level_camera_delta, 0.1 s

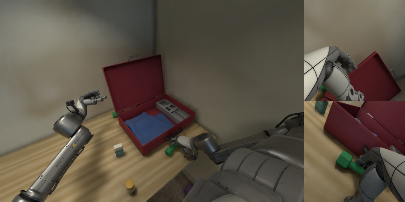R 165 706 453, -5 100 5, -67 -7 74, 87, tips 11 7 133, 25 111 135, 7 109 136, -12 112 131. L -281 379 582, 68 2 74, 73 -11 -67, 59, tips 12 -13 134, 25 -88 135, 6 -89 136, -11 -89 131. Base. Head -41 36. Camera 1525, 0 58 81, 100 0 0

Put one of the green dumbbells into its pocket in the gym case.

R498500502501500501495t501505501i500501499m500502500r500500500 L500500500500500500501t500500500i500500500r500500500 B500500500 E500500
